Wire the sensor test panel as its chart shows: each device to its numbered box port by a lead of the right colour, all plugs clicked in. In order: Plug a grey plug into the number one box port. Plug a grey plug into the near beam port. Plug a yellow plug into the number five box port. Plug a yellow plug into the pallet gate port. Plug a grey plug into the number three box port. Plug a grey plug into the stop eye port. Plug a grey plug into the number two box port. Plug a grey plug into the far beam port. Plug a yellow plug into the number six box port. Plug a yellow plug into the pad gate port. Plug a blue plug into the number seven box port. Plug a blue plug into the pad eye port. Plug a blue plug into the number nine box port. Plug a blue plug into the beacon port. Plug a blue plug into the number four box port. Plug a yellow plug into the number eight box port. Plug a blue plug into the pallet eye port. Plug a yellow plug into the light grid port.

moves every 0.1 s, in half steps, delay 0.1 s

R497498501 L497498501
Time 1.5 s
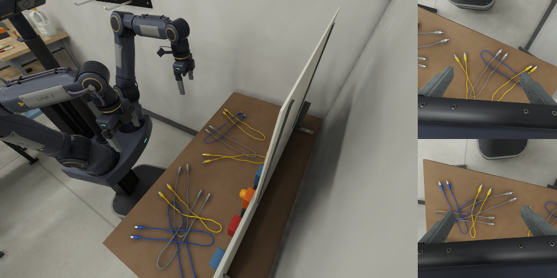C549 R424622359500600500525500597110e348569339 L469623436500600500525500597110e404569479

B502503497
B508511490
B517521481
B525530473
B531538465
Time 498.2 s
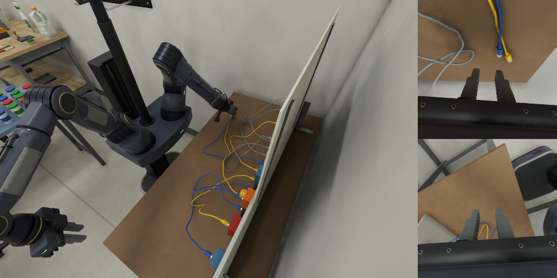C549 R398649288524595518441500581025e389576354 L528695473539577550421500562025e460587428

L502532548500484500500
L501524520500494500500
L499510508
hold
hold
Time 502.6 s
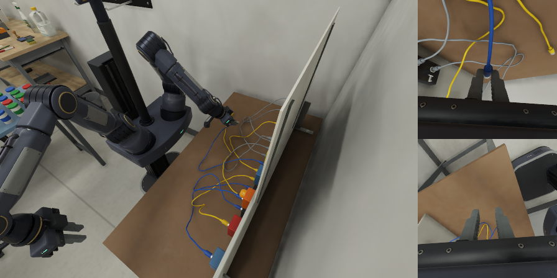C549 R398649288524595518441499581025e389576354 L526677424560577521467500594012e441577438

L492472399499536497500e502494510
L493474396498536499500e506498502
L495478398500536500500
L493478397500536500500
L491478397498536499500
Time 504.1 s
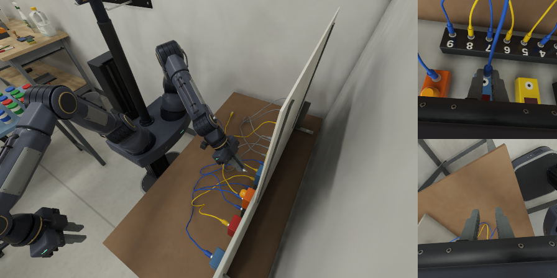C549 R398649288524595518441500581025e389576354 L527663347557575468550500587012e461586429

L516498494
hold
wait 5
L498498504
hold
hold
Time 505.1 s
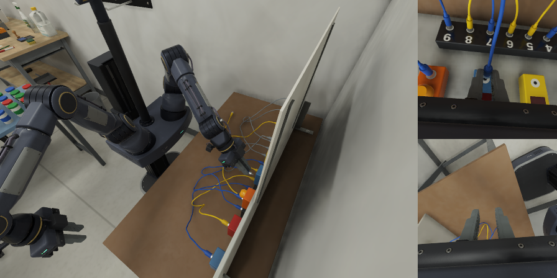C549 R398649288524595518441500581025e389576354 L530663346557576467550500587012e463587429

L505498498
L509498493
L512498492497502501500
L513498495
L515498495
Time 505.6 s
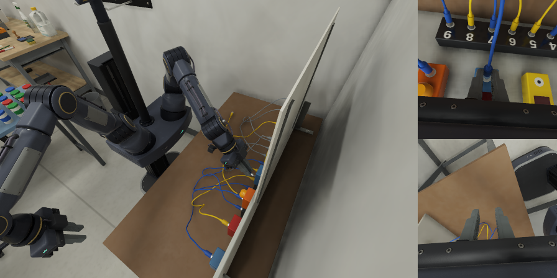C549 R398649288524595518441500581025e389576354 L533663344556576466551501586012e465589428

L514498493
L519498491
L522498489
L519498491
R501498503 L513498495497500497500
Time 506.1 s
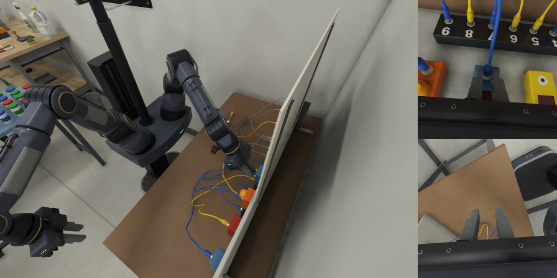C549 R398649288524595518441500581025e389576354 L535663342555577467551500586013e468591427

L507498499
L504498502
L498496504
L496496505
L496496505
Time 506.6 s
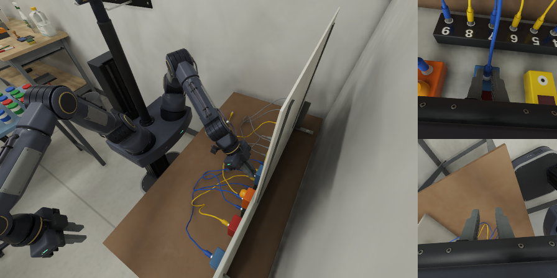C549 R398649288524595518441499581025e389576354 L535663343556576466551501586013e467590427

hold
L496496505
hold
L496496505500500500512
hold
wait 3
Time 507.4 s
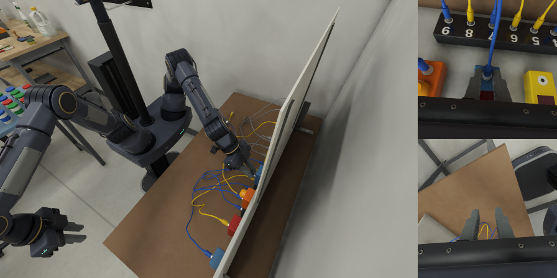C549 R398649288524595518441500581025e389576354 L534663343556575466551501586025e466590427

hold
L498498504
L492484508
L481466514
L457458532
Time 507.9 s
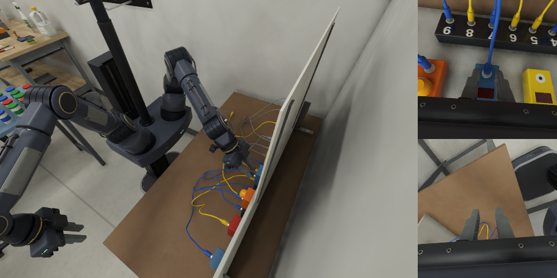C549 R398649288524595518441499581025e389576354 L532660344556575466551501586025e465587429

L434462550500496500500
L440478577500486500500
L463502595502476501500
L486520602502468501500
L503530603500464500500
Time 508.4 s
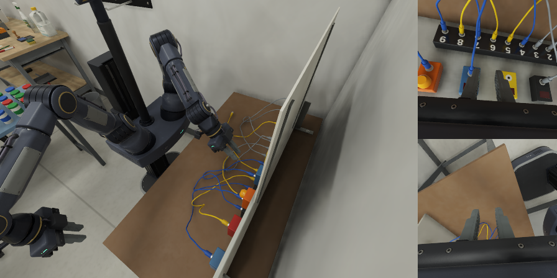C549 R398649288524595518441499581025e389576354 L521658368562576478533501594025e451576440

L508532607500460500500
L507532604502462501500
L506532606501462503500
L508532607499462502500e487498501
L508534607500460500500e488502497
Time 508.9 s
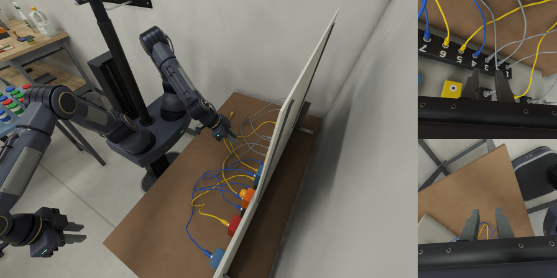C549 R398649288524595518441499581025e389576354 L523666393565576498501501600025e443575442

L507534604502462501500
L504532606502462501500
L504532606500462500500
L504534606500462500500
L504534606500460500500
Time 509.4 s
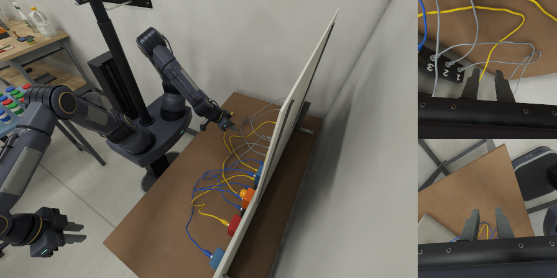C549 R398649288524595518441500581025e389576354 L525676424560576524462501592025e441576439

L503532603500462500500
L501532602499464502500
L503532603501462503500
L503532603502462501500
L500534604500462500500
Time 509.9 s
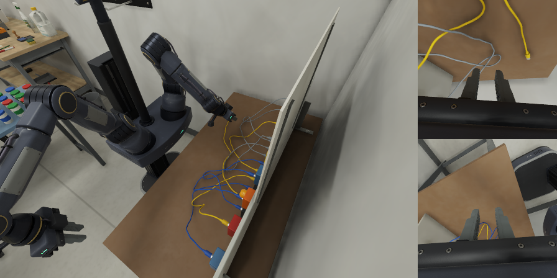C549 R398649288524595518441500581025e389576354 L526686452547577544431500573025e447580434

L500532604500462500500
L501532602500462500500
L500532600500464500500e570520494
L501534598500464500500e576522499
L502534585497468501500e572526499
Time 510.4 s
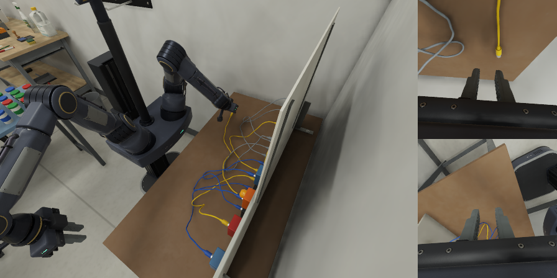C549 R398649288524595518441500581025e389576354 L526694477530577556412500547025e464586430

L499534560500478500500e554528494
L500530532500490500500e536526491
L499516513500496500500
L498504504
hold
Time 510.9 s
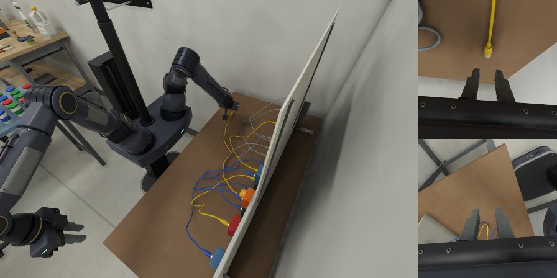C549 R398649288524595518441500581025e389576354 L526700485524577559407500537025e473591429

hold
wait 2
L501516503
L504534502
L504540502
L501538503
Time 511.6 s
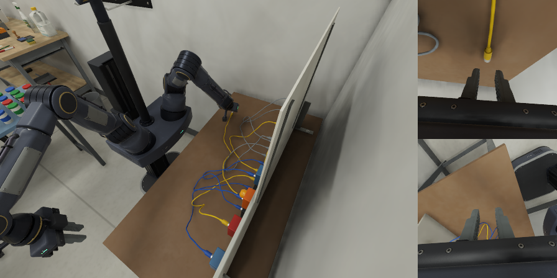C549 R398649288524595518441500581025e389576354 L527705485524577559407500537025e476597425

L499530502
L499522502
L499512502
L499504502
L499502502
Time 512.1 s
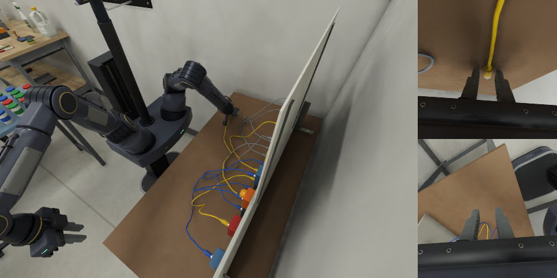C549 R398649288524595518441500581025e389576354 L527712485524577559407500537025e479602423

L499500502500500500475
L499500502
hold
hold
hold
hold
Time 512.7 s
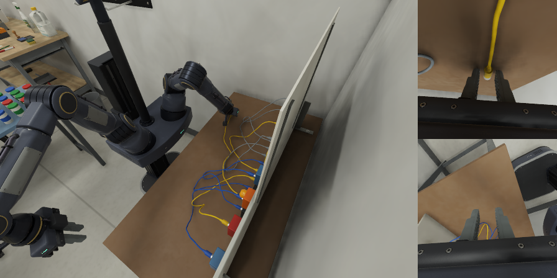C549 R398649288524595518441500581025e389576354 L527712485524577559407500537019e479602423

hold
hold
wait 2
L499480502
L500458500
L500436489498506499500
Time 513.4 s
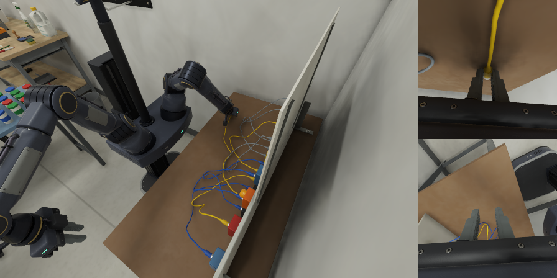C549 R398649288524595518441499581025e389576354 L527709485524577559407500537013e477598425

L502424475500514500500
L505432450500524500500
L509450432500532500500e437460517
L509460426503536499500e443470513
L509464421501538498500e444474514
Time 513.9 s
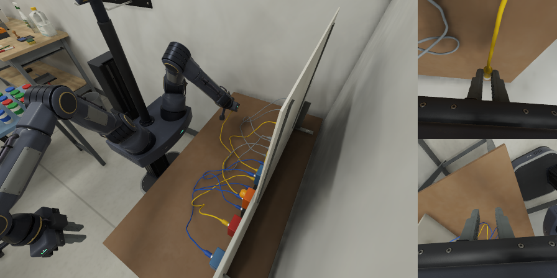C549 R398649288524596518441499581025e389576354 L528691470538577552419500559013e460584432

L508466423500536500500
L507464421500536500500
L508464419500538500500
L507466421500538500500
L506466422498536499500
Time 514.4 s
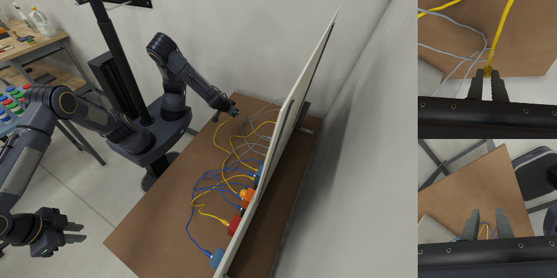C549 R398649288524595518441499581025e389576354 L530682450552577538442500581013e448578437

L506464422498538499500
L506464422500538500500
L505464420500538500500
L505466420500536500500
L505466420498536499500
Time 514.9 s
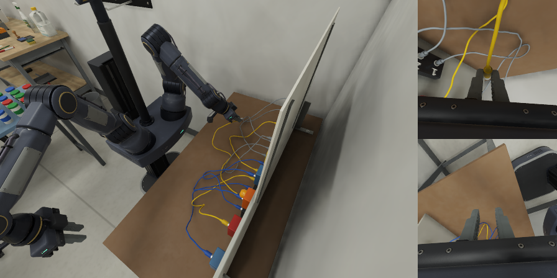C549 R398649288524595518441500581025e389576354 L532672425562577515477500597013e446573445

L505468420498538499500
L504474424500538500500
L502478421500536500500
L503482419498536499500
L502486421498538499500
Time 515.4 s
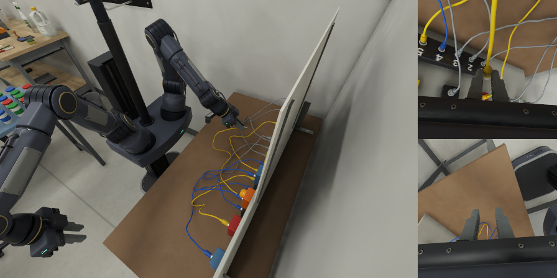C549 R398649288524595518441500581025e389576354 L533665402564577492512500599013e450572449

L502488421498538499500
L502488423500536500500
L502490423500536500500
L506492422497536501500
L515494426497532501500
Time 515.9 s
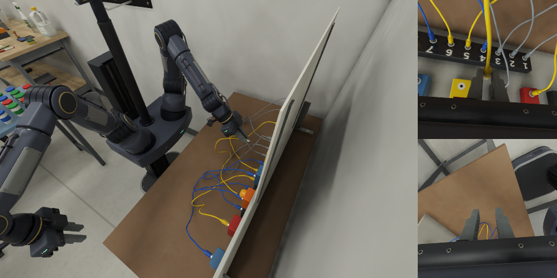C549 R398649288524595518441500581025e389576354 L533663382558577473543500590013e461573449

L530498443500518500500
L542502461500508500500
L539504475
L530500484
L518498492
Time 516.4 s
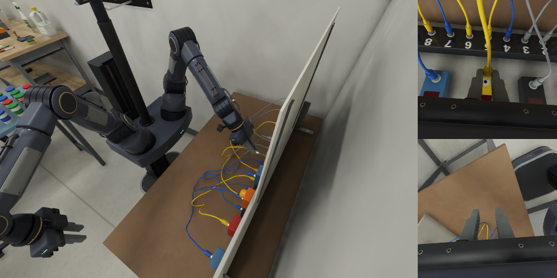C549 R398649288524595518441500581025e389576354 L542663369554577466553500585013e472579445

hold
hold
hold
L503500499498500499500
L509500495
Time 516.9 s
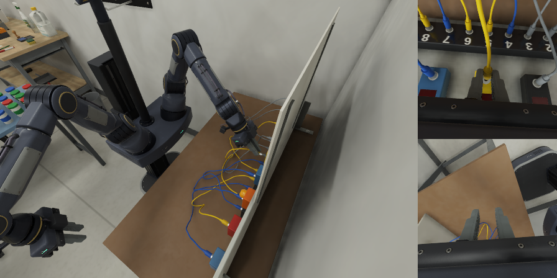C549 R398649288524595518441500581025e389576354 L545663367554576465553500585013e473580444

L511500494
L511498494500502500500
L515498495
L516498494
L516498492
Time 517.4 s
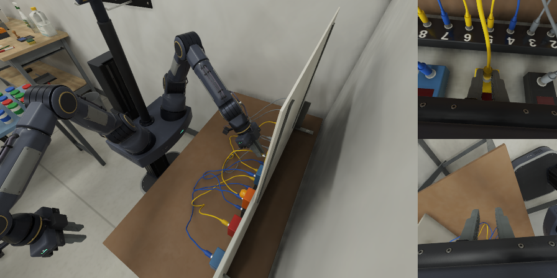C549 R398649288524595518441500581025e389576354 L547663366554577466554500584013e476582443

L520498489
L519498491
hold
L505498498
L502498501
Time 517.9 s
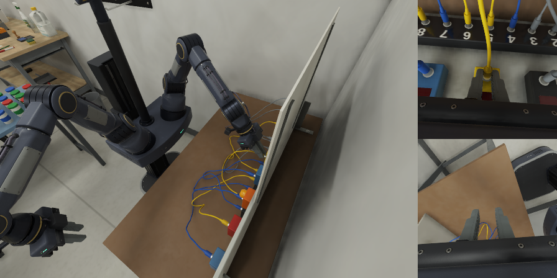C549 R398649288524595518441500581025e389576354 L548664365553577466554500584013e477583443

L497498503
L493498506
hold
hold
L493496506500500500512
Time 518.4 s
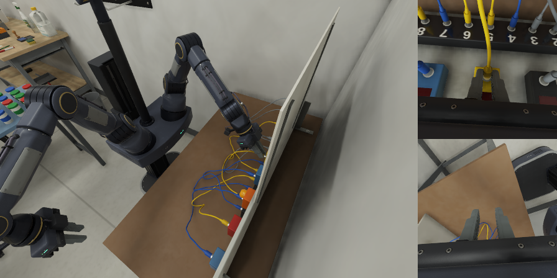C549 R398649288524595518441499581025e389576354 L548664365554576465554500584013e476582443

hold
hold
hold
hold
hold
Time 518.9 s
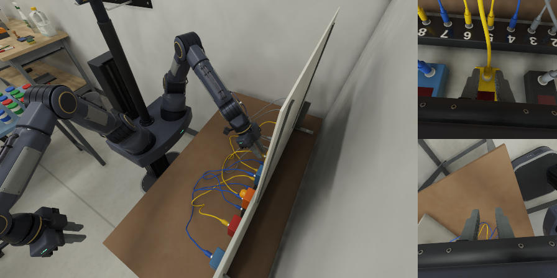C549 R398649288524595518441500581025e389576354 L547663365555576465554500584025e475582443

L499498502
L493484506
L481466514
L455458529
L431458545
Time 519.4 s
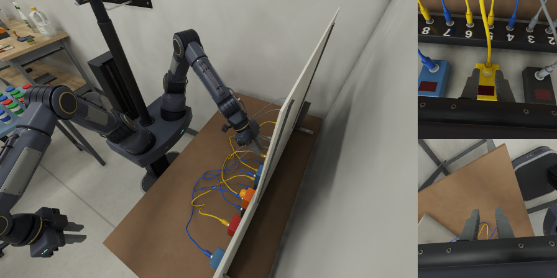C549 R398649288524595518441499581025e389576354 L543658368554576465554500584025e472577448

L417464554503500503500
L411470558505498509500
L408474559506498511500e470468572
L408476559508500512500
L414476555510500513500
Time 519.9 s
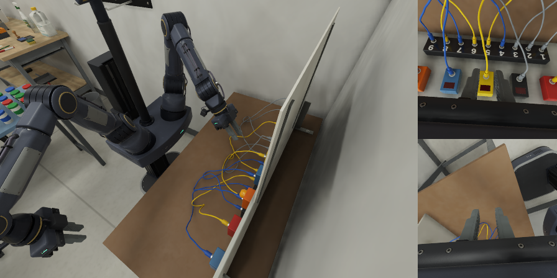C549 R398649288524595518441499581025e389576354 L516649385548582469554500584025e461567466

L418478551510500513500
L436484540506500511500
L457490530505500509500
L480496516
L493498506
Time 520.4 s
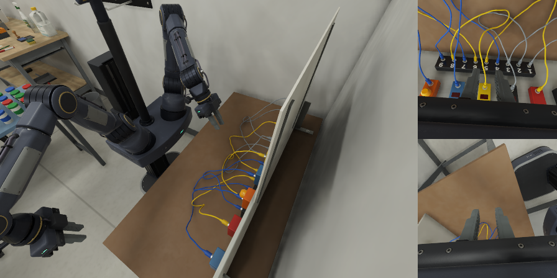C549 R398649288524595518441499581025e389576354 L504646392542586473554500584025e458565477

hold
hold
hold
hold
hold
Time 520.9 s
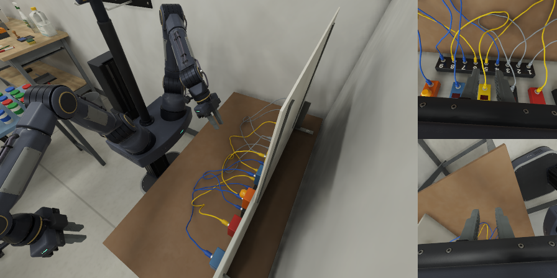C549 R398649288524595518441500581025e389576354 L504646392542587473554500584025e458565478

hold
hold
hold
hold
hold
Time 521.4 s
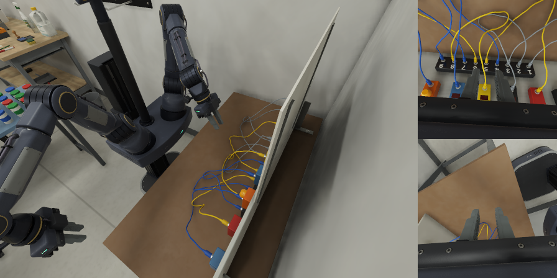C549 R398649288524595518441500581025e389576354 L504646392542587473554500584025e458565478

done
